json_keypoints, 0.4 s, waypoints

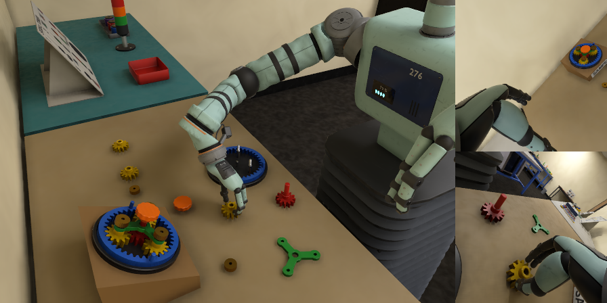R 496 -41 29, 0 0 -100, -23 97 0, 30, tips 13 18 105, 18 61 106, 3 61 106. L 452 333 373, 0 0 -100, -100 0 0, 81, tips 13 10 103, 18 -89 104, 3 -90 105. Base. Camera 765 490 620, -35 -72 -60, -90 44 0
{"right": {"points": [496.6, -40.5, 149.2, 502.3, -65.1, 29.2, 490.6, -16.3, 29.2], "thumb": [12.6, 17.9, 104.6], "index": [17.6, 60.5, 105.6], "middle": [3.1, 61.0, 105.5]}, "left": {"points": [451.9, 333.3, 493.4, 401.7, 333.0, 373.3, 502.3, 333.0, 373.4], "thumb": [12.7, 10.3, 103.3], "index": [17.8, -89.0, 104.3], "middle": [3.4, -89.5, 105.3]}, "base": [0.0, 0.0, 0.000]}

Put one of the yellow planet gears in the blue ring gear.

{"right": {"points": [497.2, -40.8, 145.5, 499.5, -50.9, 25.5, 494.8, -31.4, 25.4], "thumb": [13.5, 33.3, 102.7], "index": [17.6, 46.8, 103.8], "middle": [4.0, 49.9, 104.6]}, "left": {"points": [451.8, 333.3, 493.4, 401.6, 332.9, 373.4, 502.2, 333.0, 373.5]}}
